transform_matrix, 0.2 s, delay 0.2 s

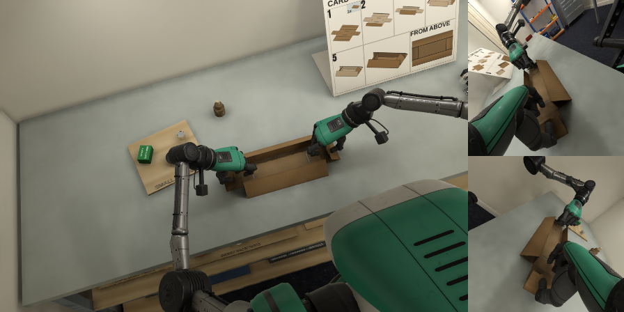R 481 -131 15, 0 12 -99, 14 98 12, 19, tips 17 22 108, 17 70 107, 6 43 74, -10 40 66, -21 39 60. L 517 125 14, -2 -10 -99, 14 98 -10, 19, tips 17 -23 107, 17 -70 107, 6 -43 74, -10 -40 66, -22 -39 59. Base. Camera -3 251 1082, 48 -12 -87, -39 -91 -10
right matrix: -0.991 0.136 0.004 0.481 0.135 0.984 0.119 -0.131 0.012 0.118 -0.993 0.015; gripper: 0.019; thumb: 0.017 0.022 0.108; index: 0.017 0.070 0.107; middle: 0.006 0.043 0.074; ring: -0.010 0.040 0.066; little: -0.021 0.039 0.060
left matrix: -0.989 0.144 -0.021 0.517 0.145 0.985 -0.098 0.125 0.006 -0.100 -0.995 0.014; gripper: 0.019; thumb: 0.017 -0.023 0.107; index: 0.017 -0.070 0.107; middle: 0.006 -0.043 0.074; ring: -0.010 -0.040 0.066; little: -0.022 -0.039 0.059
base: 0.000 0.000 0.000

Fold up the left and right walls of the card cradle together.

right matrix: -0.991 0.136 0.002 0.479 0.135 0.985 0.103 -0.148 0.012 0.102 -0.995 0.020; gripper: 0.018; thumb: 0.017 0.023 0.107; ring: -0.011 0.040 0.066; little: -0.021 0.038 0.060
left matrix: -0.989 0.145 -0.015 0.520 0.145 0.985 -0.088 0.140 0.002 -0.089 -0.996 0.019; thumb: 0.017 -0.023 0.106; index: 0.017 -0.071 0.108; little: -0.021 -0.039 0.059
